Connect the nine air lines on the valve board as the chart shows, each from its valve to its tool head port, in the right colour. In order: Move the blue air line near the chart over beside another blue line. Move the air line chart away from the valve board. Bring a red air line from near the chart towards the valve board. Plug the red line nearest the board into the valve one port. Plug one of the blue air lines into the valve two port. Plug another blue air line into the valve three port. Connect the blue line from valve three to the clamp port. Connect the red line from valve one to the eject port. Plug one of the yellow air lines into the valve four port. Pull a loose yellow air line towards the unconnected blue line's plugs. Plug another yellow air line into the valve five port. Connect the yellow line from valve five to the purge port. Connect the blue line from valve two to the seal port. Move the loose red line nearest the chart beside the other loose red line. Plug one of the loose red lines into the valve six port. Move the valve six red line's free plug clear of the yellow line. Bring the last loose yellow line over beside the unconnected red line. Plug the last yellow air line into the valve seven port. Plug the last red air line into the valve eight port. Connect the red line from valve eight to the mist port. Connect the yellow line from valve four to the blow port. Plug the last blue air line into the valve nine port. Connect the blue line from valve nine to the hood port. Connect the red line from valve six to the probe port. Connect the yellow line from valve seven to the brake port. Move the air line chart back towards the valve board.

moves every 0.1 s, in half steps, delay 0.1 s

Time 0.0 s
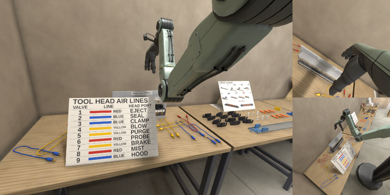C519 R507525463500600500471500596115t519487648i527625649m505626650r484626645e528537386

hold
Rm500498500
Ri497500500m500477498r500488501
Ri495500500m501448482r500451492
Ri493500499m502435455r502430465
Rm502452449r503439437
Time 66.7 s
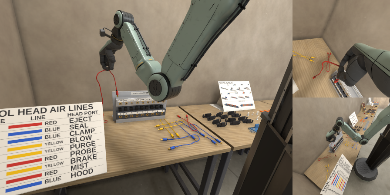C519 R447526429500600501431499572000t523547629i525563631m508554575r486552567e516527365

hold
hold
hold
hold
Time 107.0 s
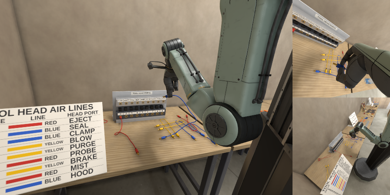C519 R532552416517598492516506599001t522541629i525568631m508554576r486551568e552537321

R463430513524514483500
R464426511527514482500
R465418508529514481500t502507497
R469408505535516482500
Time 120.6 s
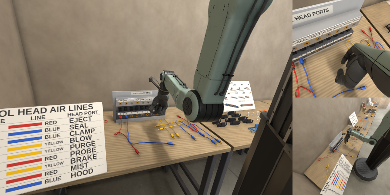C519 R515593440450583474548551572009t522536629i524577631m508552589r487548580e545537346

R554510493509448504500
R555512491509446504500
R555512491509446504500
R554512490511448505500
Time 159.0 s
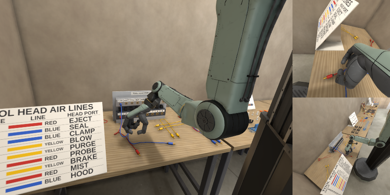C519 R491600392505596474401509514010t522536629i523577630m508552589r487548579e549538328

R507540486507442508500
R505538489506446510500
R503534493506452510500
R503526495504462506500
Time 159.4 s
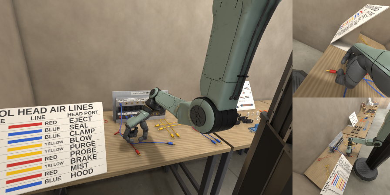C519 R492610390507598482404502471010t522536629i523577630m508552589r487548579e547538335

R501518498503474504500
R500508500
R501502498500498500500
R501498498500500500500
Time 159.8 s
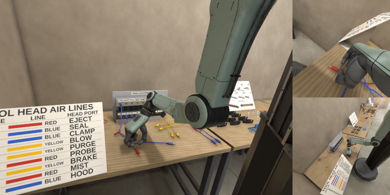C519 R492614389507599486412499452010t522536629i523577630m508552589r487548579e545538339

hold
R500502500
R504512497
R506522492500498500500
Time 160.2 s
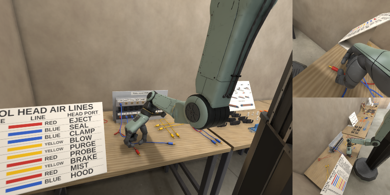C519 R493614389507599486412499452010t522536629i523577630m508552589r487548579e545538339

R504530491
R503532495
R502528496
R501522498
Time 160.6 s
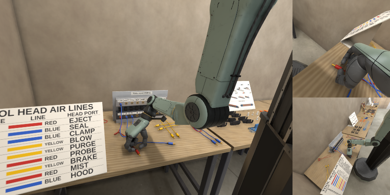C519 R494620387507599486413499451010t522536629i523577630m508552589r487548579e545538339

R500512500
hold
hold
Rt500501500i500498500
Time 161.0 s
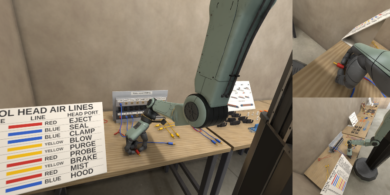C519 R494623387507599486413499451009t522536628i523577630m508552589r487548579e544538340

R500502500501500498500t500504500i500495500
hold
R500500500i500495500
Rt500502500i500495500
hold
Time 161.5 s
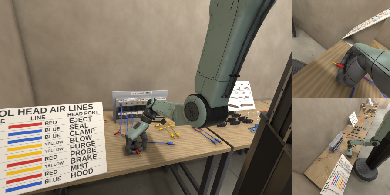C519 R494623387508599487413500451003t522540628i524572630m508552589r487548579e544538340

Rt500498500i500499500
Rt500500499i500499499r500500499
Rt501503498i501497498m500500496r500500497
Rt501505498i501496498r500500496
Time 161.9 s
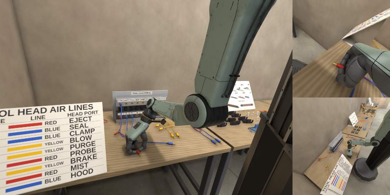C519 R494623387508599487413500451003t522539628i524570631m508552589r487548579e544538340

Ri501496498
R500494500t501505499i501495498m500500496r500500497
R500488500m500500496r500500497
R500480500r500500497
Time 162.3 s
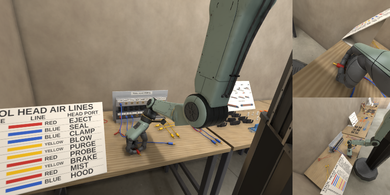C519 R494623387508599487413500451001t522541628i525569630m508553584r487549575e544538340

R501474498t500505498i500494498m500500496r500501497
R500472500r500501497
R500470500m500500496r500501497
R500472500
